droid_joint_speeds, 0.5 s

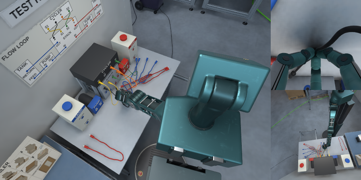R joints -60 48 4 -43 -54 -42, 385 430 843, 9 33 -94, -71 68 17, 4, tips 0 -11 154, 8 5 154, -8 5 154. Torso joints 824. Base. Camera -157 102 2055, 47 18 -86, 26 -96 -6

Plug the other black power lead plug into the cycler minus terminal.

[-0.01, -0.33, 0.72, 0.11, -0.37, -0.17, 0.96, 0.000, 0.000, 0.000, 0.000, 0.000, 0.000, 0.000, 0.000, 0.000, 0.001, 0.000, 0.000, 0.000]
